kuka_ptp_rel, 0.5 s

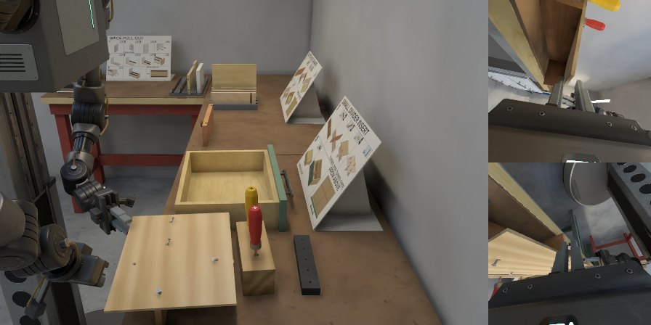R joints 47 75 -124 114 0 0 24, 216 -340 895, 12 59 -80, -98 20 0, 7. L joints -9 4 -81 70 40 26 -81, 223 -136 892, 70 -71 1, 0 1 100, 22. Torso joints 939. Base. Camera 530 -995 1469, -1 91 -42, 100 2 0

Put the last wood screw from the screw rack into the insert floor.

R: GRIP(0.0)
L: PTP_REL {A1 3.04, A2 -5.28, A3 1.94, A4 -6.02, A5 -2.16, A6 -0.47, A7 1.20}
